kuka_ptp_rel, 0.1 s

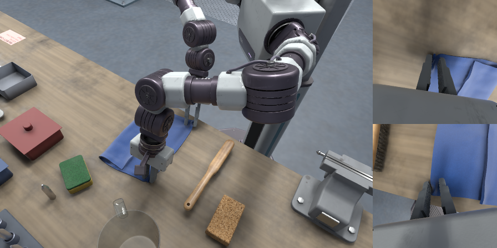R joints 110 -14 -109 106 -41 -13 139, 384 251 6, 18 52 -83, 94 -33 0, 20. L joints 119 50 -130 93 -72 4 0, 538 428 1, 14 17 -98, 77 -64 0, 15. Torso joints 653. Camera 519 774 652, -15 -63 -76, -98 17 5

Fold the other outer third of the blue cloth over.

R: PTP_REL {A1 -0.27, A2 0.14, A3 -0.17, A4 -0.53, A5 0.15, A6 0.38, A7 -0.56}
R: GRIP(12.2)
L: PTP_REL {A1 -0.32, A2 -0.35, A3 0.12, A4 -0.40, A5 0.20, A6 0.10, A7 0.02}
L: GRIP(9.2)
